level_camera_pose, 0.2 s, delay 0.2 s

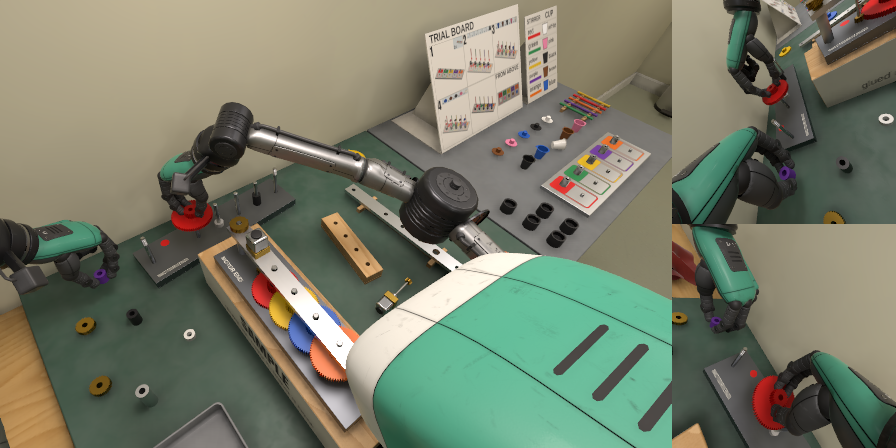R -226 518 474, 0 100 1, -93 -1 36, 16, tips 15 31 125, 25 62 125, 7 61 125, -10 43 56, -22 42 50. L -351 557 348, 0 100 0, -48 0 -87, 11, tips 16 -33 125, 24 -59 126, 6 -59 126, -10 -41 59, -21 -40 53. Base. Camera 621, 6 75 66, 100 -8 0
R444630369500600501407499536016t500500500i500500500m500500500r500500500l500500500 L412639337500600500452500413011t500500500i500500500m500500500r500500500l500500500 B500500500

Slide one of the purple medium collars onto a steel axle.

R443630368500600501407500536001t501510498i499494498m500497499r500499500 L412639337500600500452500413000t500493498i499503499m500504498l501500500
